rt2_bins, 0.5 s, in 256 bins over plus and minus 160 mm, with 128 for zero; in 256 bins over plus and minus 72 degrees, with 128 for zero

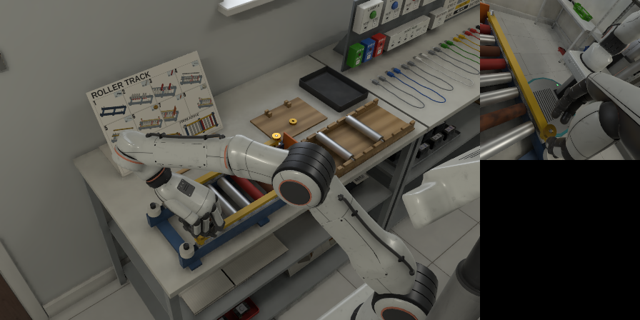R 538 221 142, 1 0 -100, -80 -59 0, 35, tips 21 38 177, 34 95 178, 9 95 178, -14 57 94, -31 55 85. Base. Camera -125 565 1106, 58 -42 -70, -59 -81 0

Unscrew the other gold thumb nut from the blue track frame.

0 127 129 106 128 128 128 189 128 128 128 128 128 128 128 128 128 128 128 128 128 128 128 128 128 128
